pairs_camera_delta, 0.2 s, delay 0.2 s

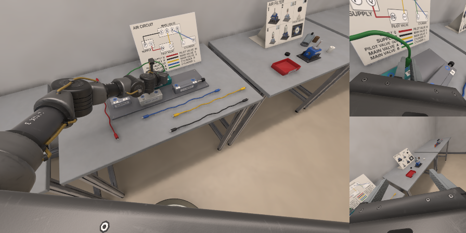R 562 -118 273, 36 -62 70, 92 34 -18, 110. L -62 -252 866, 31 -48 82, 94 27 -20, 13. Base. Head 5 54. Camera 656, 0 -58 -81

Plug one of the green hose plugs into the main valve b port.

R: position x=+0 y=+0 z=+0 | L: position x=+3 y=+3 z=+18 rotation rx=+0.0 ry=-0.2 rz=+0.0 grip=-13 | base forward=+0 left=+0 turn_left=+0.0
